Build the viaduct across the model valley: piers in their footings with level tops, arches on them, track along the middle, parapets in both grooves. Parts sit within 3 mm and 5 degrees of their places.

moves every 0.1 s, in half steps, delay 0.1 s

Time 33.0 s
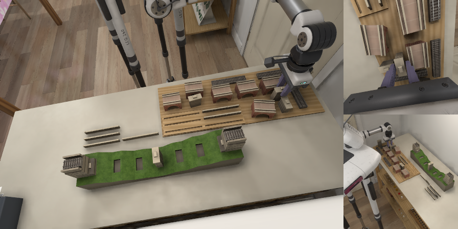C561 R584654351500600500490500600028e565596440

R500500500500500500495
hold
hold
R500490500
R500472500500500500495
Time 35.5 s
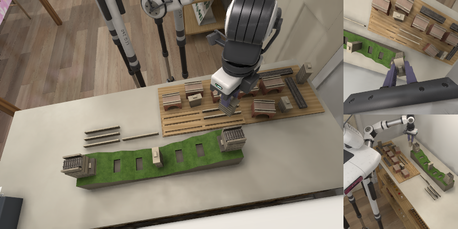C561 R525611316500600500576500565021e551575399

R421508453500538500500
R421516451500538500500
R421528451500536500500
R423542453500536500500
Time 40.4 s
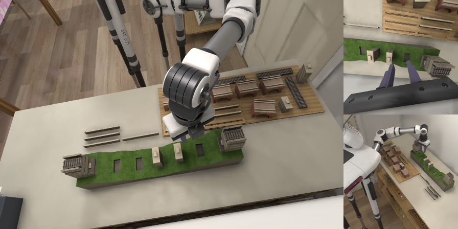C561 R500627300500600501589500545032e541583380

R541490519500462500500
R541494519500462500500
R541496521500462500500
R541498521502462500500
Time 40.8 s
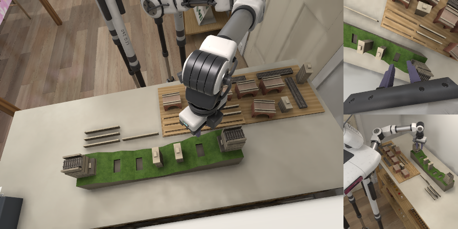C561 R510625305500600500571500571032e546581386

R541498519500462500500
R543500519500462500500
R543500521500462502500
R541500521500462502500
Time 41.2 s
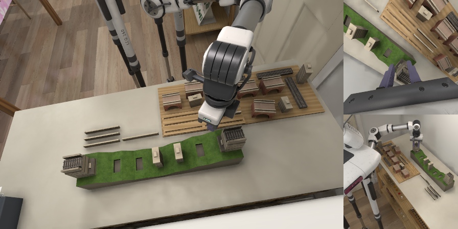C561 R518624309500600500548500588032e549580393

R541498519500462500500
R541498519500462500500
R541500519500462500500
R541500521500462500500e508486529
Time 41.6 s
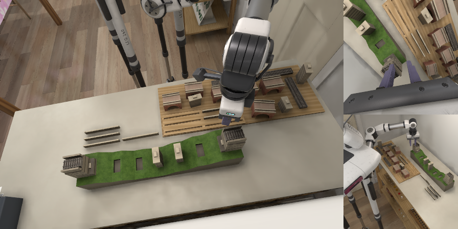C561 R527624313499600500522500598032e552579399

R541500521500462500500
R541500521500462500500
R541500519500462500500
R541500519500462500500
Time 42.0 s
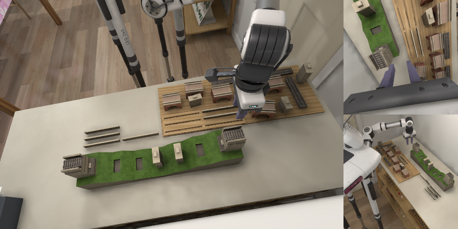C561 R536624317499600500494500600032e554577405

R541500521502462500500
R541500521502462500500
R541500519500462500500
R541500519500462500500
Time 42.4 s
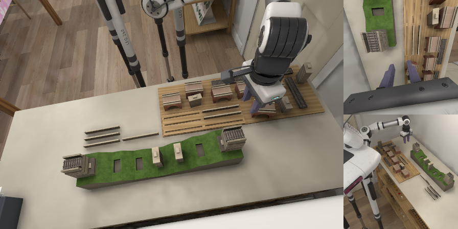C561 R545624321499600500466499594032e556576410

R543502521500462500500
R543502521500462500500
R541504521500462500500
R541504519500462500500
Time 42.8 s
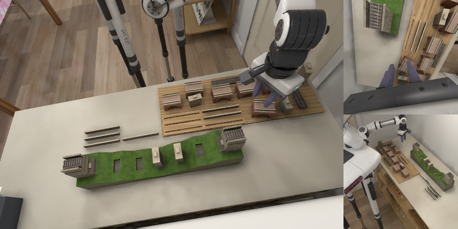C561 R554625325499600500442499581032e557575415

R541506519500462500500
R541506519500462500500
R541508521500462498500
R541510521500462498500
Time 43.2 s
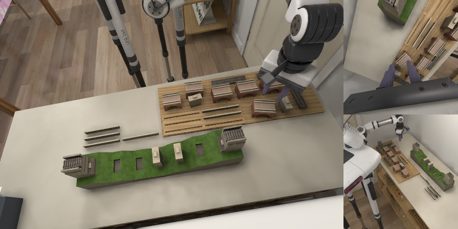C561 R562626329499600500421499562032e558575419

R541512519500462500500
R543516519500462500500
R543520519500462500500
R541522521500462500500
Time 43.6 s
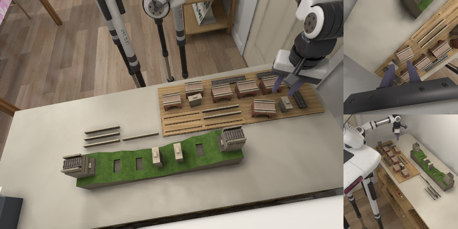C561 R571628333499600500407500537032e558575423

R541526521500462500500
R541534519500462500500
R541544519500462500500
R537556518500466500500
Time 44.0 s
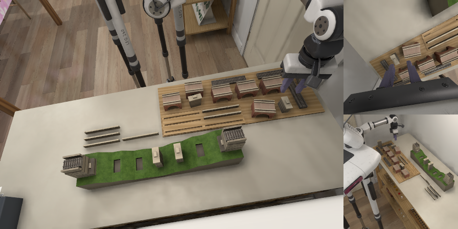C561 R580634337499600500401499510032e559577426

R531566516500472498500
R521562509500482498500
R512548505500490500500
R504530500
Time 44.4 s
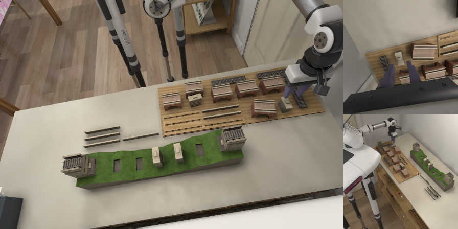C561 R586647340500600500401500490032e561582427

R500516500
R500508500
hold
hold
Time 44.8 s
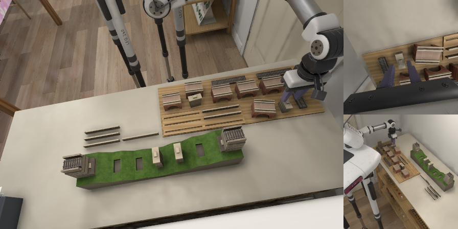C561 R587651341500600500401500488032e562584427

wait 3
R498512500
R496524500
R498536500
R500538500
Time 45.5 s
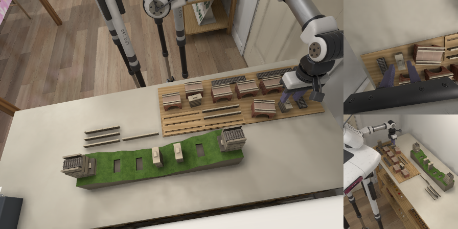C561 R586653341500600500401500488032e562586427

R500536500
R500526500
R502516500
R502508500
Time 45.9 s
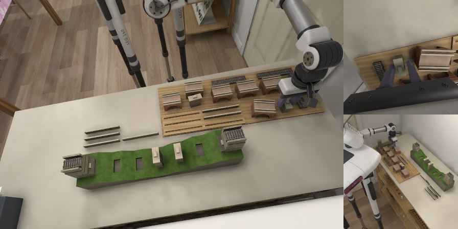C561 R586660341500600500401500488032e563589427

R500504500
hold
R500502500
hold
hold
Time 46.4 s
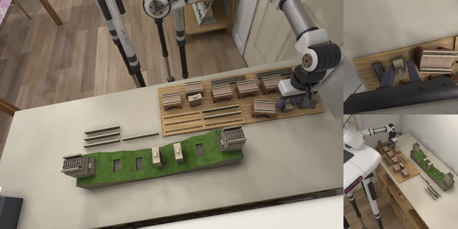C561 R586662341500600500401500488032e563590427

hold
R500500500500500500495
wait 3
R500500500500500500495
R500500500500500500495
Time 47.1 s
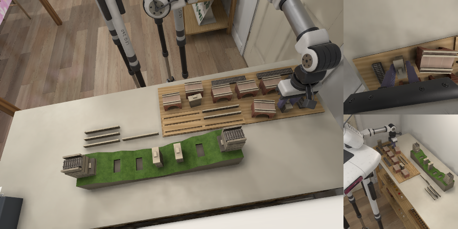C561 R586662341500600500401500488027e563590427

R500500500500500500495
R500500500500500500495
hold
R500500500500500500495
R500490500
R498472500
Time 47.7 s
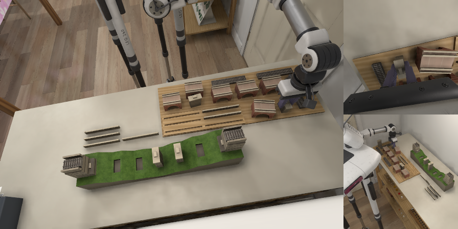C561 R586662341500600500401500488021e563590427

R492450497
R481430491
R467420482
R452418473
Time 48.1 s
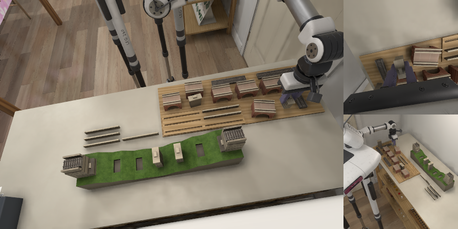C561 R584650339500600500401500488021e562585427

R438424466
R428432461e488474473
R422440459e492490469
R421446457
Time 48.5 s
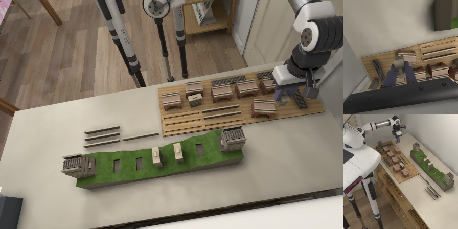C561 R570635332500600500401500488021e559577423

R417450455
R415454452500498500500
R413458452e485500449
R413462452e485506445
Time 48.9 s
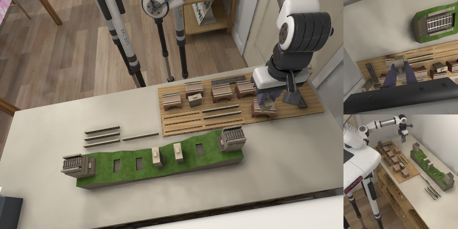C561 R553624323500600500401500487021e556573414

R413468452
R411472450
R409482450
R407490448
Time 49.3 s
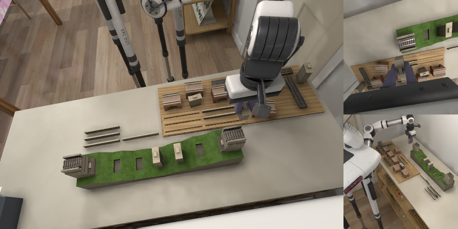C561 R534618313500600500401500487021e551572402

R409506450
R413524452498498502500
R425548457
R440572466
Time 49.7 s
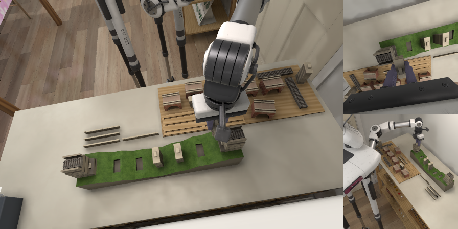C561 R515621302500600500401500486021e544572389

R457584475
R475582486
R486568493
R496550498
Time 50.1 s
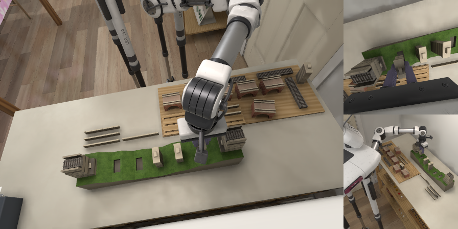C561 R507636298500600500401500486021e542579382

R500532498
R500516500
R500506500
R500502500
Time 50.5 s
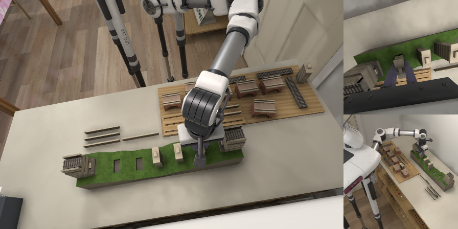C561 R507644298500600500401500486021e542582381

hold
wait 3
R502506500
R504510500
R502512500
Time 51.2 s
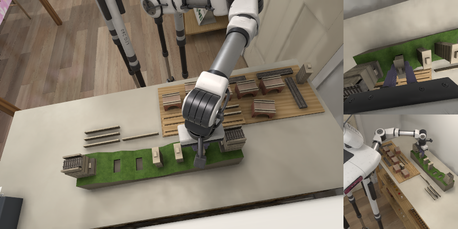C561 R507645298500600500401500486021e542582381

R500510500498500498500
R500510502
R500510502500500500500
R500512500
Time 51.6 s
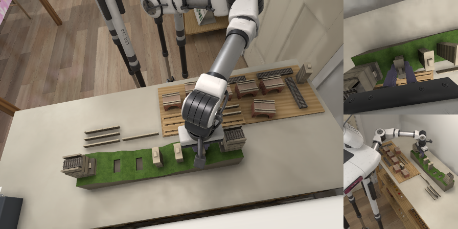C561 R507647298501600499401500486021e543583382

R500512498
R500508500
R500504500
R500502500
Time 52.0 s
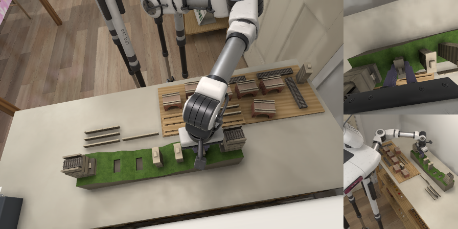C561 R507649298500600499401500486021e543584381

hold
hold
R500502500500500500515
R500502500500500500512
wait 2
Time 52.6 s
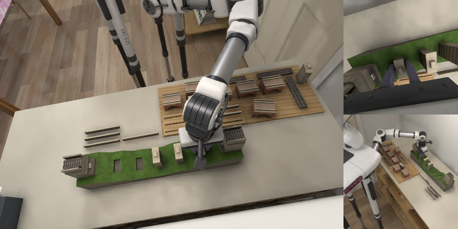C561 R507649298500600499401500486035e543585381

R500490500
R500470500
R500442500
R500418502
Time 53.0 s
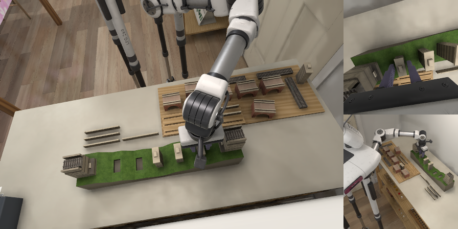C561 R507645298500600499401500486033e543583382

R508406506
R523406517500502500500
R548426535500504500500
R573460553500504500500
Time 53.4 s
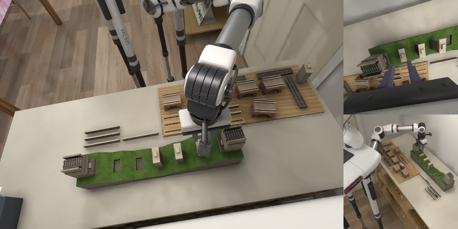C561 R510626300500600499401500487033e542575384

R588492564502506500500
R592508566502508500500
R592516566502506500500
R592520566500506500500
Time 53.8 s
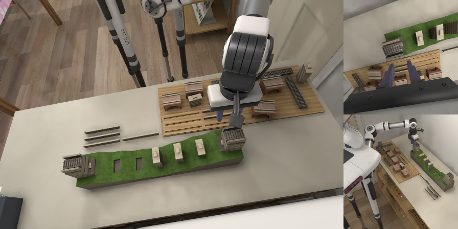C561 R529624313500600499400500492033e550573399

R592522566500506498500
R592522566502506498500
R592522566502506500500
R592522566502506500500
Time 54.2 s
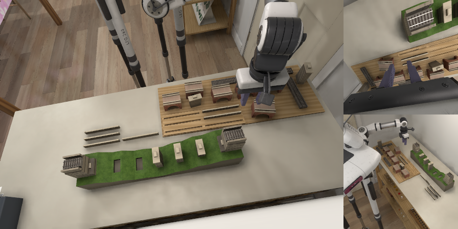C561 R548629327500600499400500496033e557576415

R592520566500508500500
R590520566500508500500
R590520566500506500500
R592520566502506500500
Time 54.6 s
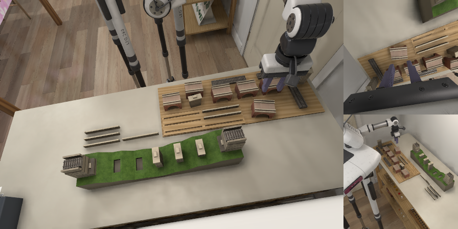C561 R567633341500600499400500501033e561580430

R592520566502506498500
R592522566500506498500
R592520566500506500500
R592520566500506500500
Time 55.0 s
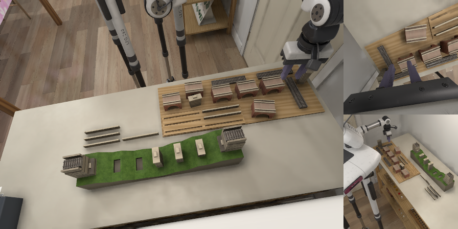C561 R587637354500600499400500506033e562584441

R586520564500506500500
R579518557500506498500
R563514546502504498500
R544510531
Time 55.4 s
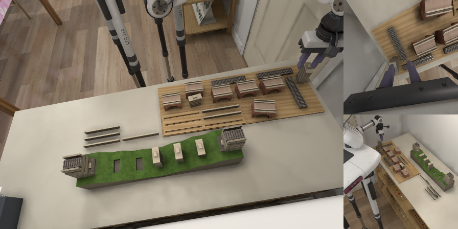C561 R605641367500600499401500510033e563588447

R529506520500502500500
R515504511
R506502504
R502500502
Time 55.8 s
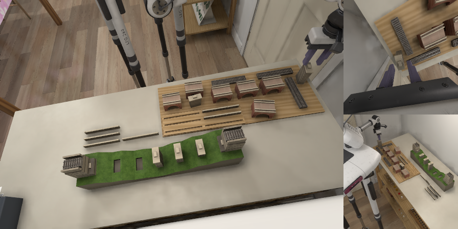C561 R610643371499600500401500512033e563590448

hold
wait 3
R502512502
R504524504
R504536504
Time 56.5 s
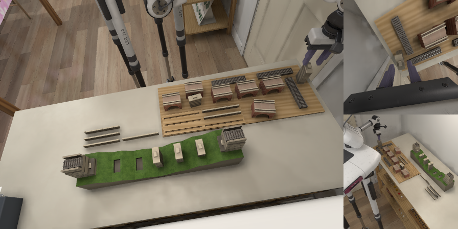C561 R610644371500600500401500511033e563590448

R502540502
R500534500
R500526500
R500516500
